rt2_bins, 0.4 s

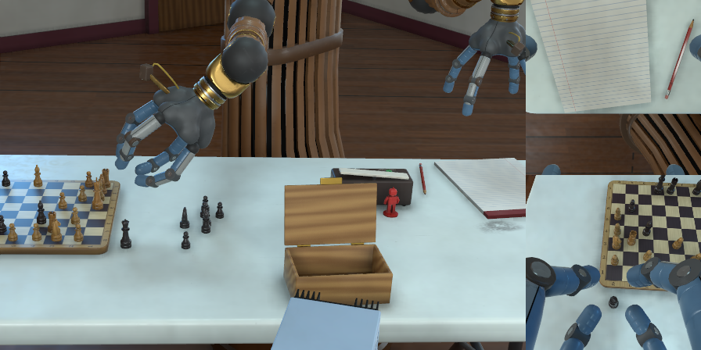R 270 -898 172, -47 -52 -71, -19 85 -50, 46, tips 0 -33 179, 33 0 179, 0 33 179, -33 0 179. L 579 -105 198, 0 0 -100, 0 -100 0, 195, tips 0 110 179, 110 0 179, 0 -110 179, -110 0 179. Camera 1402 -1882 811, -59 70 -40, 75 65 4

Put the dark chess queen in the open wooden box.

0 128 128 99 128 128 128 195 128 128 128 128 128 128 128 128 128 128 128 128 128 128 99 128 128 128 0 128 128 128 128 128 128 128 128 128 128 128 128
